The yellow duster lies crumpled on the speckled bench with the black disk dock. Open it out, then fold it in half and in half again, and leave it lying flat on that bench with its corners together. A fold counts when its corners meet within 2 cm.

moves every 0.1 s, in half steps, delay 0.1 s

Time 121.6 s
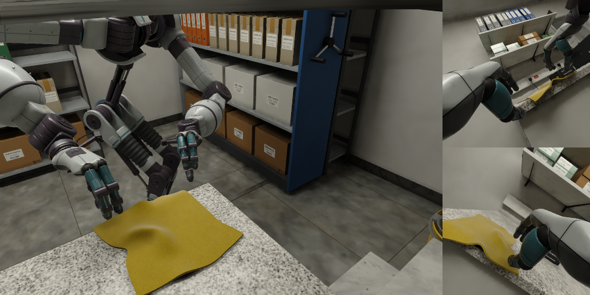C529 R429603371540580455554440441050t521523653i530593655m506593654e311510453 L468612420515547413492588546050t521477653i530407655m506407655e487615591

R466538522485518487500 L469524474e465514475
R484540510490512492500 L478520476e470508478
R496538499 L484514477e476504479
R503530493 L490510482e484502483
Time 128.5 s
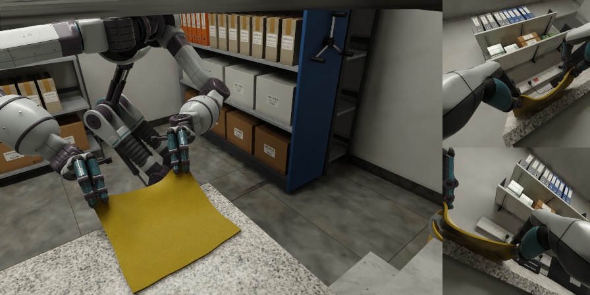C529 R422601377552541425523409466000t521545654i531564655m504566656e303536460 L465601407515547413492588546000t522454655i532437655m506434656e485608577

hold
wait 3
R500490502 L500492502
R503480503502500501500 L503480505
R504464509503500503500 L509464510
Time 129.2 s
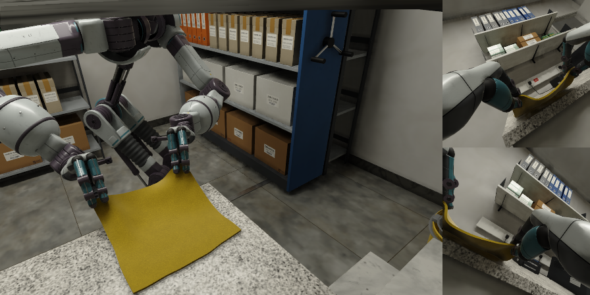C529 R423601377552541425523409466000t521545654i531564655m504566656e303536460 L465601407515547413492588546000t522454655i532437655m506434656e485607577

R505450513505500503500 L512450516e540468505
R506434515505500503500e499426504 L513436520e549456507
R508428517505500505500e504410501 L513430522e551450508
R512426518505500505500e499424513 L515426521e549448507
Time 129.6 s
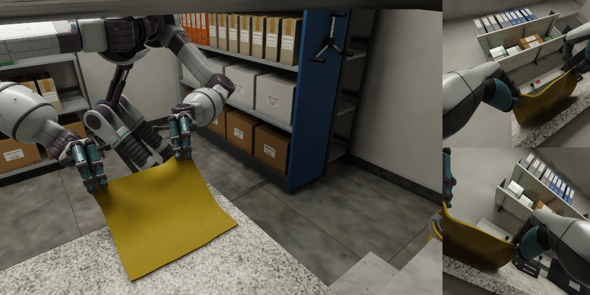C529 R423591379551544426525410463000t521545654i531564655m504566656e301527462 L467591410515547413492588546000t522454655i532437655m506434656e493601579

R512428516505500503500 L515430521e547448507
R508430515505500503500 L512430518e540448505
R508432515505500503500 L510432516e536450504
R510434514 L510434516e534452504
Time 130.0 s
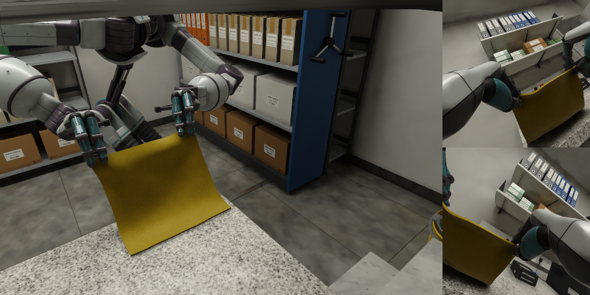C529 R426576383550549429528413460000t521546654i531564655m504566656e300512466 L470576414515547413492588546000t522454655i532437655m506434656e503590580

R512438516502500501500 L510438516e531452503
R510444514 L509444512e527456502
R507452511502500501500 L509452510e521462503
R506464507 L506466509e515472503
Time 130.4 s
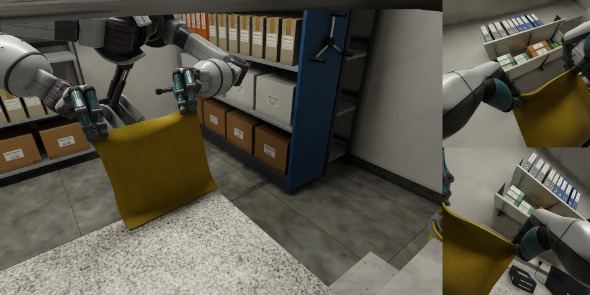C529 R428561387549552430530415457000t521546654i531564655m504566656e299501472 L472561418515547413492588546000t522454655i532437655m506434656e510578581

R503478503 L503478505e509482502
R502490501 L502490501e504492501
Le502498500
hold
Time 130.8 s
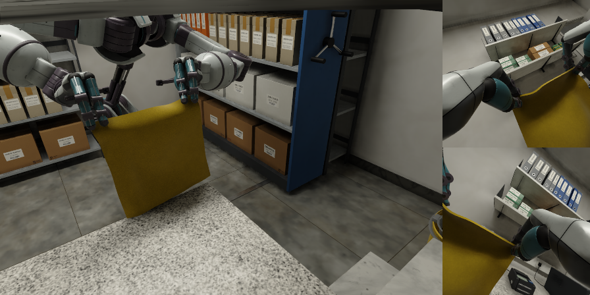C529 R429557387548553430530415457000t521546654i531564655m504566656e299499473 L473557419515547413492588547000t522454655i532437655m506434656e511576581

hold
hold
hold
hold
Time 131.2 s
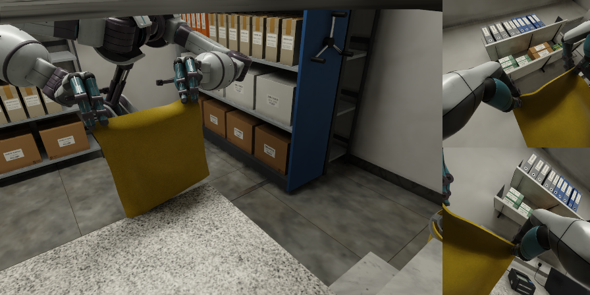C529 R429557387549553430530415457000t521546654i531564655m504566656e299499473 L473557419515547413492588546000t522454655i532437655m506434656e512576581

hold
hold
hold
hold
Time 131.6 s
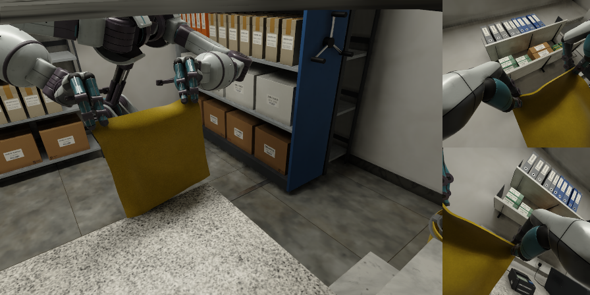C529 R429557387549553430530415457000t521546654i531564655m504566656e299499473 L473557419515547413492588546000t522454655i532437655m506434656e512576581

hold
hold
hold
hold
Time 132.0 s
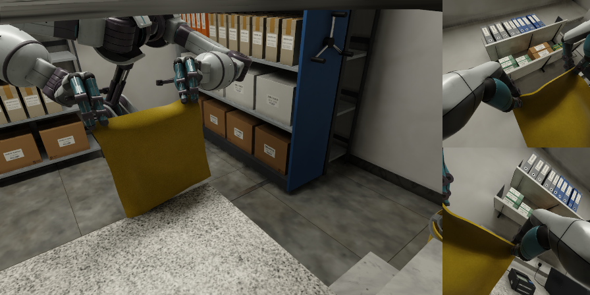C529 R429557387549553430530415457000t521546654i531564655m504566656e299499473 L473557419515547413492588546000t522454655i532437655m506434656e512576581

hold
hold
hold
hold
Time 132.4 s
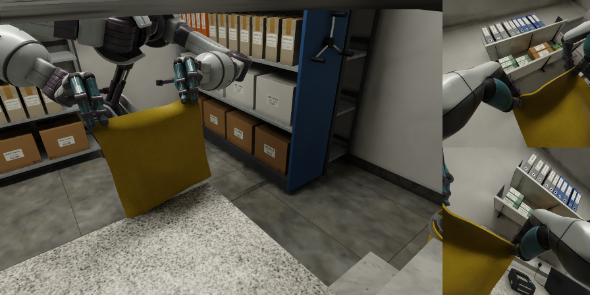C529 R429557387549553430530415457000t521546654i531564655m504566656e299499473 L473557419515547413492588546000t522454655i532437655m506434656e512576581

hold
hold
hold
hold
